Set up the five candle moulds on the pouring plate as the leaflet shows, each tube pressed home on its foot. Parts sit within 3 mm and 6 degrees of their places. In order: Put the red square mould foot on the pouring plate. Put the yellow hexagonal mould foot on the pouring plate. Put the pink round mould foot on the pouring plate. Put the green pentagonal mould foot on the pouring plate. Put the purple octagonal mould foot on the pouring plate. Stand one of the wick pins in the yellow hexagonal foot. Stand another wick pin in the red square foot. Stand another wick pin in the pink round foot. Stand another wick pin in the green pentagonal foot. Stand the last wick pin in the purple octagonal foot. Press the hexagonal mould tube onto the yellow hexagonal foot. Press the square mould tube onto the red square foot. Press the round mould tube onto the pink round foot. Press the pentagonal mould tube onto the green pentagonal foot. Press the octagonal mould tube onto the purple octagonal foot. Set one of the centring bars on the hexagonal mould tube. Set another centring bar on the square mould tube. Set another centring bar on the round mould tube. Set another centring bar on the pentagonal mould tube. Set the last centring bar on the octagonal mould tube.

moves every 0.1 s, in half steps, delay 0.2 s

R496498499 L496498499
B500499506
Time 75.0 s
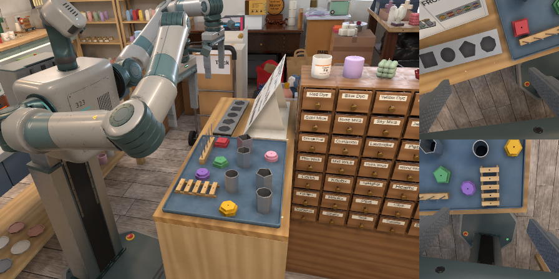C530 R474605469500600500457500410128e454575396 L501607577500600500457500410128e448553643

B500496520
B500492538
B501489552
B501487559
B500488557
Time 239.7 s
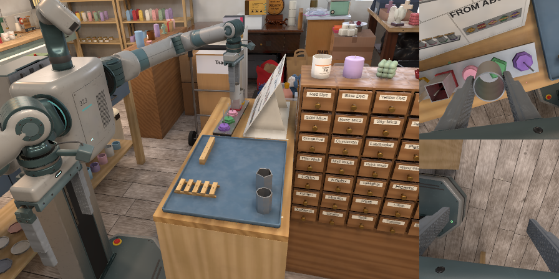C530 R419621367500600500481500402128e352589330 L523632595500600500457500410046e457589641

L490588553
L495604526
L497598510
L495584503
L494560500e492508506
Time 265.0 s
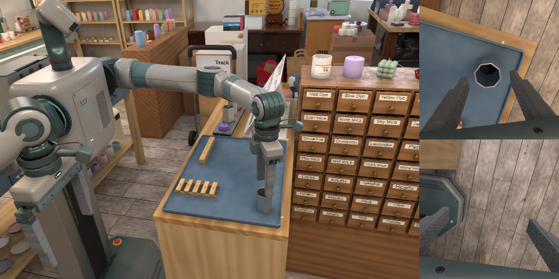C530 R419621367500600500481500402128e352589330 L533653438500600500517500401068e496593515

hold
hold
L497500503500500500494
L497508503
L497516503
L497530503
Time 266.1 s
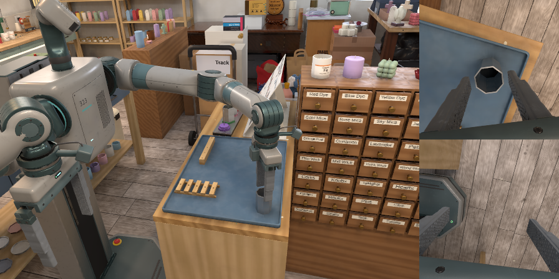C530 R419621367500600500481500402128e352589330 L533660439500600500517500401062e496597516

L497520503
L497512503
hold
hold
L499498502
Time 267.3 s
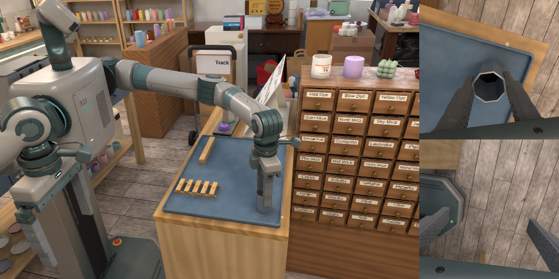C530 R419621367500600500481500402128e352589330 L533666439500600500516501401046e496601516

L499490504500500500490
L498478506
L494466523
L489460551501498498500
L483460587500496500500
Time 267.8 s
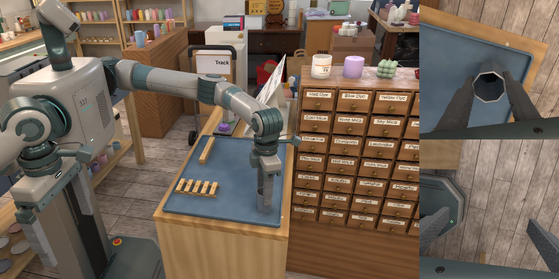C530 R419621367500600500481500402128e352589330 L533664439500600500516500401046e496601516

L476460616500494500500
L473462633499494502500e526496637
L471464641499492502500e520494644
L471464641499492502500e513490640
Re504504499 L471466641501492502500
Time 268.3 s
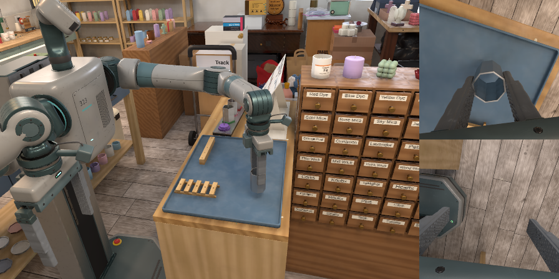C530 R419621367500600500481500402128e352589330 L530656457501600500519500402046e501600535

L470464643501492502500
L468464645501490502500
L467466647501490502500e482468638
L470466645501490502500e476464636
L470466643501490502500e469466632
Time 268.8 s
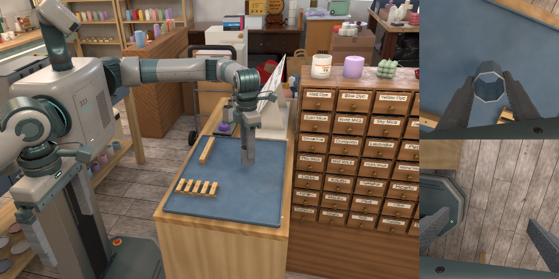C530 R419621367500600500481500402128e352589330 L524650485501600500525499403046e502597564

L467466640501490502500e462478628
L468464643499490502500
L470462643499490502500
L474462646499488502500
L474462646501490502500
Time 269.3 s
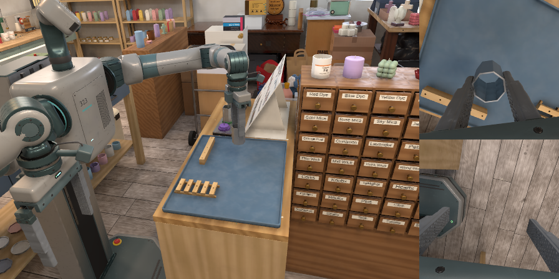C530 R419621367500600500481500402128e352589330 L519643513501600500532499405046e496592591

L474462646501490502500
L472462644502490501500
L473464642502490501500
L470468643502492501500
L470470643500492500500
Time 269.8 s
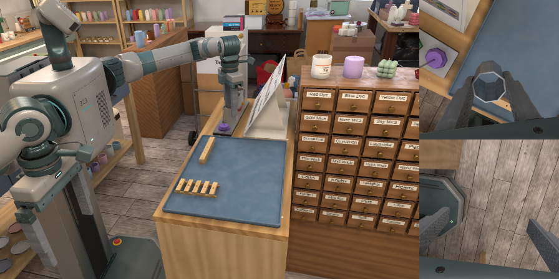C530 R419621367500600500481500402128e352589330 L514636542501600500538499408046e483589615

L468474643500494500500
L472502621499494502500
L478548589e429514558
L486586552
L493602525
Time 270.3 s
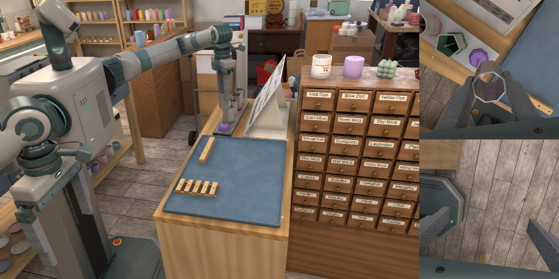C530 R419621367500600500481500402128e352589330 L509632569500600499543499410046e464589635

L496596509
L497582503
L498560501501500498500
L498538501
L499520502
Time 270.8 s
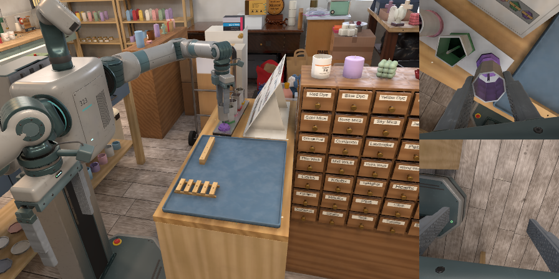C530 R419621367500600500481500402128e352589330 L508651573499600500543500410046e457594640

hold
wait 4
L498498499
L499498498
hold
hold
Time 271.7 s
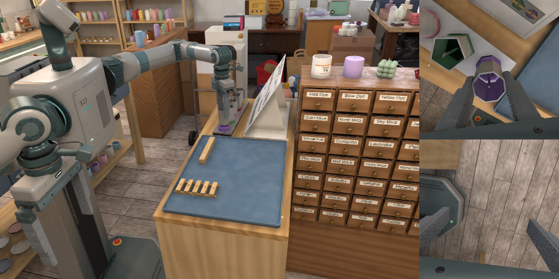C530 R419621367500600500481500402128e352589330 L508655573500600500543500410046e457596641

hold
hold
L498502501
L498506501
L497510503
L497510503
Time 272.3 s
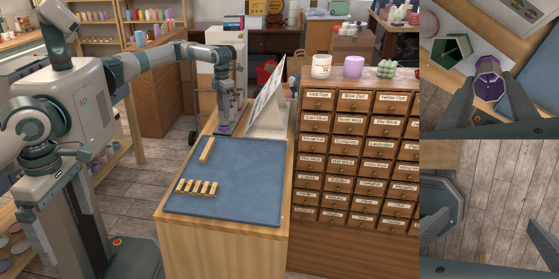C530 R419621367500600500481500402128e352589330 L508655573500600500543500410046e457596641

L497512503
L498512501
L498512501
L498510499
L498510499
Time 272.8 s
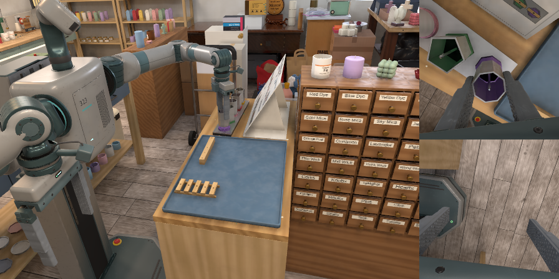C530 R419621367500600500481500402128e352589330 L508658573500600500543500410046e457597641

L498510499
L498510501
L498510501
L498510501
L498508499
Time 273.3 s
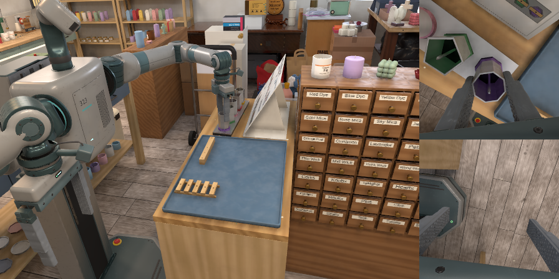C530 R419621367500600500481500402128e352589330 L508660573500600500543500410046e457598641

L498510499
L498512499
hold
L498508501
L499506502
hold
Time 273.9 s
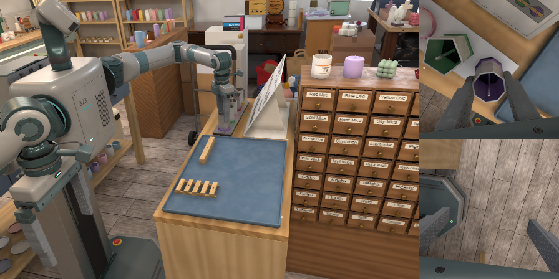C530 R419621367500600500481500402128e352589330 L508661573500600500543500410046e457598641

hold
hold
hold
L498504501
L498500501
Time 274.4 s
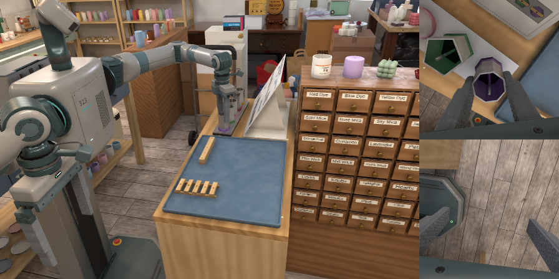C530 R419621367500600500481500402128e352589330 L508661573500600500543500410046e457598641

L498494501
L498492501
L498490501
hold
hold
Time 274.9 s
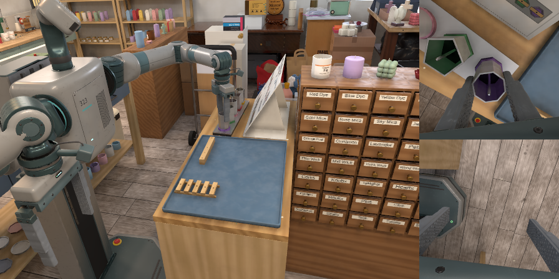C530 R419621367500600500481500402128e352589330 L508660574500600500543500410046e456598641

hold
hold
hold
L500500500
L498502499
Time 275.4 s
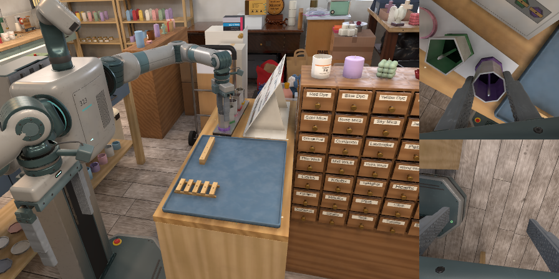C530 R419621367500600500481500402128e352589330 L508660574500600500543500410046e456598641

L498504499
L498506501
hold
hold
hold
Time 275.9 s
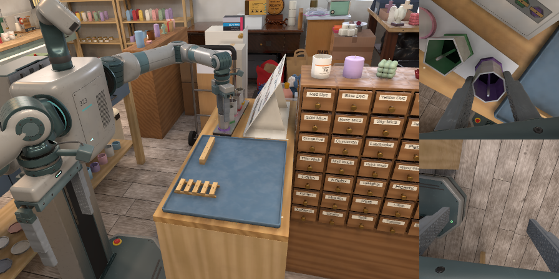C530 R419621367500600500481500402128e352589330 L508661574500600500543500410046e456598641

L498500501500498500516
hold
hold
hold
L498494499
L498484499
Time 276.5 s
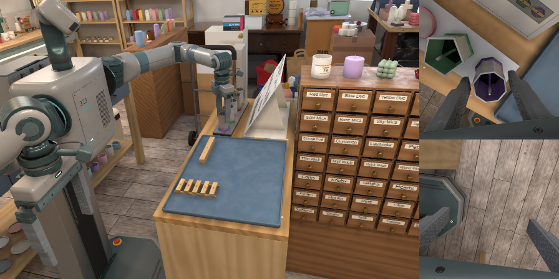C530 R419621367500600500481500402128e352589330 L508661574500600500544500410062e456598641

L498464499
L498436499
L497416489500504500500
L495406465500514500500
L491420440500526500500
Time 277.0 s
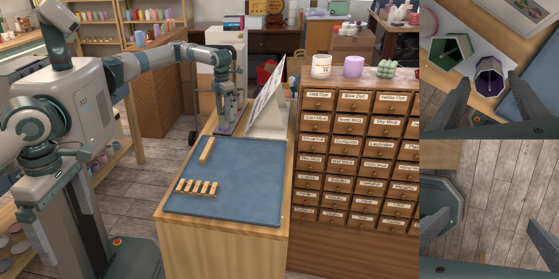C530 R419621367500600500481500402128e352589330 L508656574500600500544500410062e457597641

L489450418500538500500
L489482408502546501500
L486502405502550501500
L487510408500550500500
L486514412500550500500e559504443
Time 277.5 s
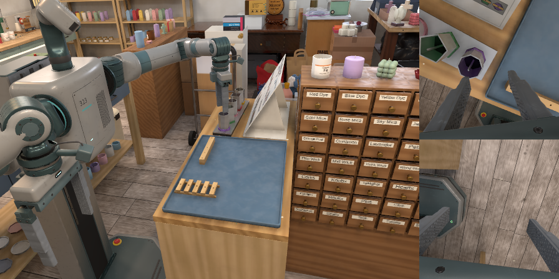C530 R419621367500600500481500402128e352589330 L507643562500600500527500404062e465594634

Re502500499 L486516413498552499500
L485516417500552500500e552506444
Re500492500 L486514420498552499500
L485518424499552502500e546516442
L487514424499552502500
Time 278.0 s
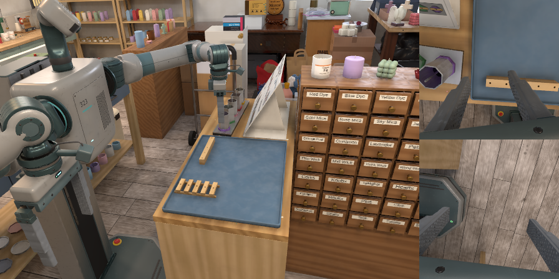C530 R419621367500600500481500402128e352590330 L505646544501600500492500400062e477594623

L487516426500550500500
L489516425498550499500
L488516427498550499500
L488516429498552499500
L489516431500552500500
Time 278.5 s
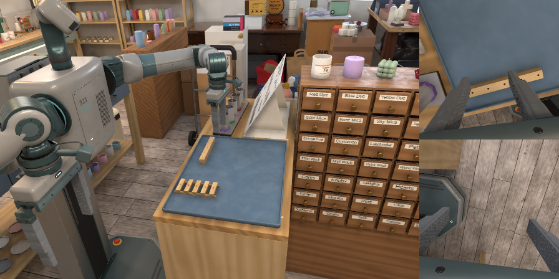C530 R419621367500600500481500402128e352589330 L502649529500600501458500409062e486597610

L490516429500552500500
L490516429500552500500
L490516429498552499500
L490514429498550499500
L490514427498550499500
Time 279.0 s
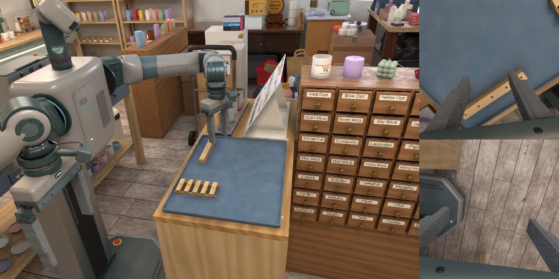C530 R419621367500600500481500402128e352589330 L500653514500600501428500430062e493600597

L489514425500550500500
L487516424500552500500
L488516422500552500500
L489516423498552499500
L490514421498550499500
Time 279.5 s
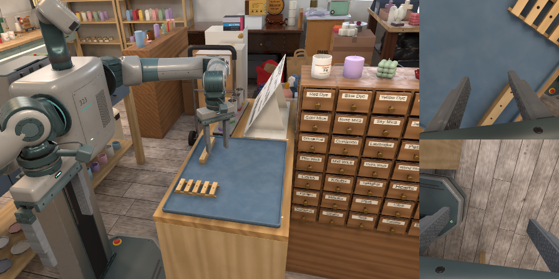C530 R419621367500600500481500402128e352589330 L499656499499600501409500460062e498602582

L489516416498550499500
L487516410498552499500
L486518405498550499500e511504406
L485518407499546498500
L487518416499540498500
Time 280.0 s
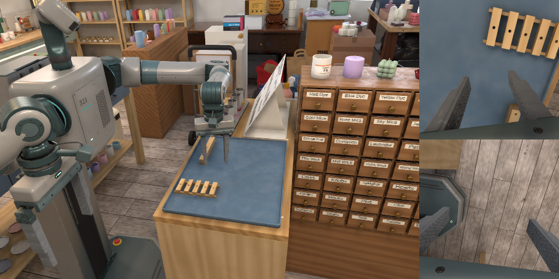C530 R419621367500600500481500402128e352589330 L496660482499600500400499494062e502604566

L488518429499534498500
L490516444498526499500
L493514463
L497510481500508500500
L498506493
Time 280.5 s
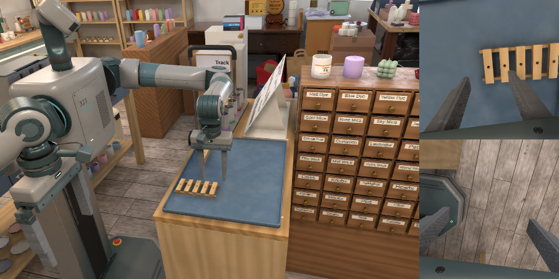C530 R419621367500600500481500402128e352589330 L494664465500600500402500522062e502605550

hold
hold
L498498501498500499500
hold
L499498502498500499460
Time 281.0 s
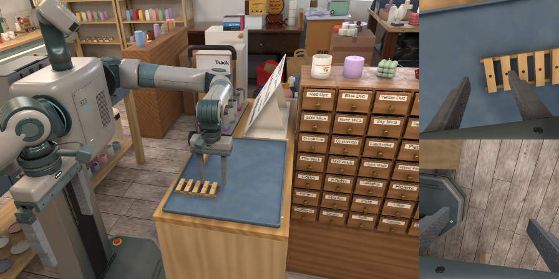C530 R419621367500600500481500402128e352589330 L494665463500600501403500525062e502606547

L499504504500500500460
L497512505500500500460
L496524507500500500490
L497532505498502499500
L497534505
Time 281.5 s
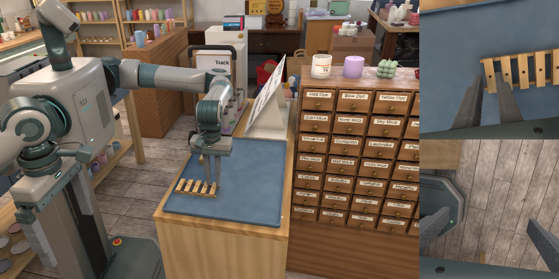C530 R419621367500600500481500402128e352589330 L494666463500600500403500525019e502606547

L497530503
L498522501
L498516501
hold
hold
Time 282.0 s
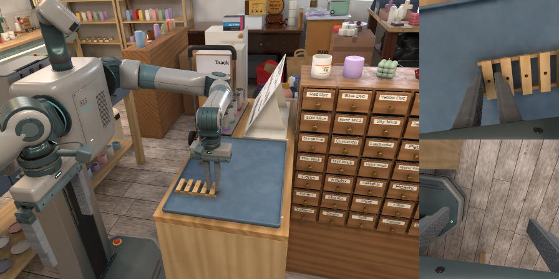C530 R419621367500600500481500402128e352589330 L493673463500600499403500526019e501610548

hold
hold
L499498502500500500481
hold
hold
hold
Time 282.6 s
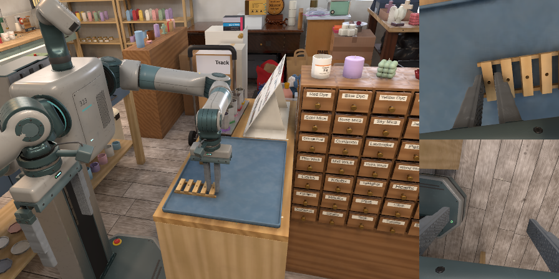C530 R419621367500600500481500402128e352589330 L493673463500600499403500526015e501611548

L498494501
L497482503
L497464505
L498438514
L501422533
L507418566
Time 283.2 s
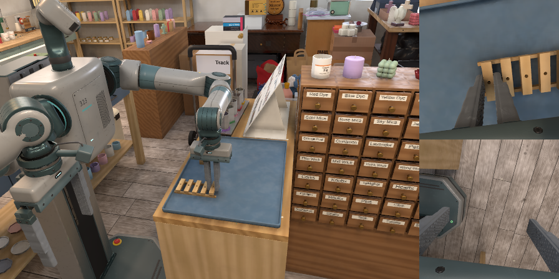C530 R419621367500600500481500402128e352589330 L493671463500600499403500526015e501610548

L515426599
L519442623
L522456636
L524468643
L526474643502502501500
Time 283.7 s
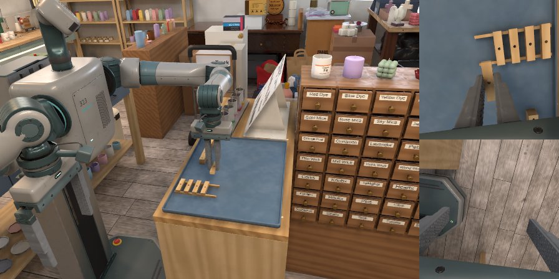C530 R419621367500600500481500402128e352589330 L496657476500600499403501526015e502602561

L528478644
L528480642
L527482642500502500500
L524482643e444484624
Re504498499 L524480643500502500500e437482622
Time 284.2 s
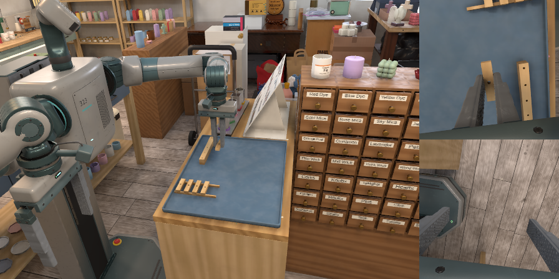C530 R419621367500600500481500402128e352589330 L501652504500600499404500527015e497599588

L524478645
L522476642502502501500
L520480644502502501500
L522480642
L525480641500502500500
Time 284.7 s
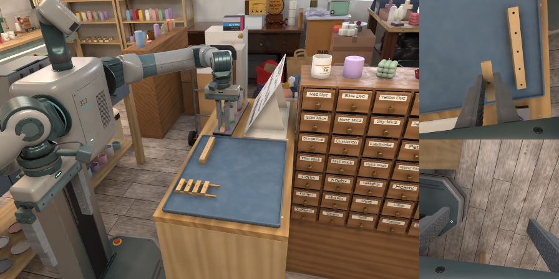C530 R419621367500600500481500402128e352589330 L507648532500600499404500528015e484596614

L524480643
L524482645
L523480647501502498500
L523480647
L524480645502502499500
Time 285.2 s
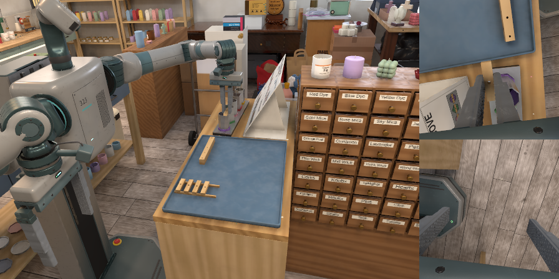C530 R419621367500600500481500402128e352589330 L512644560499600499404500529015e468595632

L524478645
L524478645502502501500
L524478645
L524478643
L527478642502502499500
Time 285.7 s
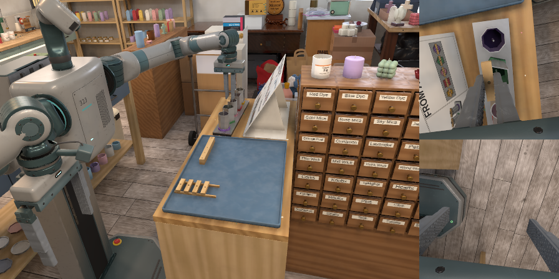C530 R419621367500600500481500402128e352589330 L517641589500600499405500531015e454593643

L525478641
Re502502499 L525480641e476488512
L524484643
L523494639501502498500
L520512625
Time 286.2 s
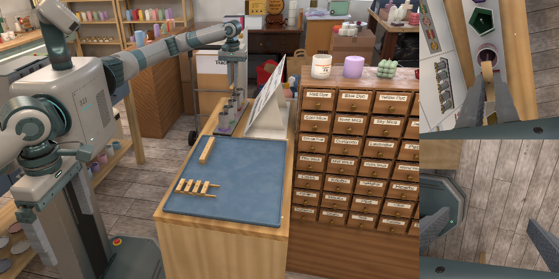C530 R419621367500600500481500402128e352589330 L523637618499600499405500532015e447592647

L516528602
L511542569
L506546541
L502538517
L500524506
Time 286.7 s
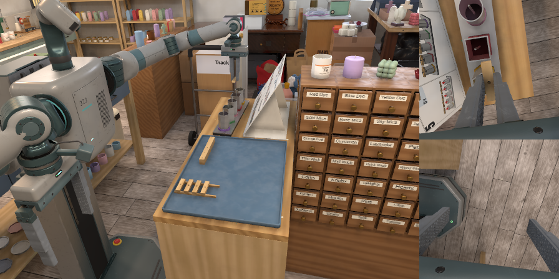C530 R419621367500600500481500402128e352589330 L527639641499600498405500533015e445592648

hold
hold
hold
hold
L500498500
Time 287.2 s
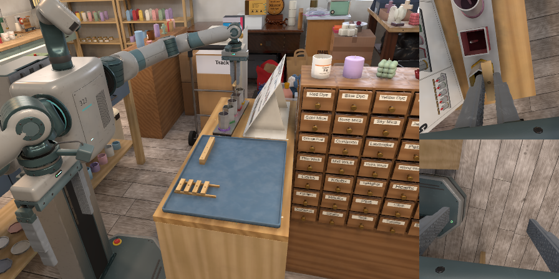C530 R419621367500600500481500402128e352589330 L528645643500600499405500533015e444593648

L504498501
L508498502
L512498503
L513498506
L513498506
L511498505
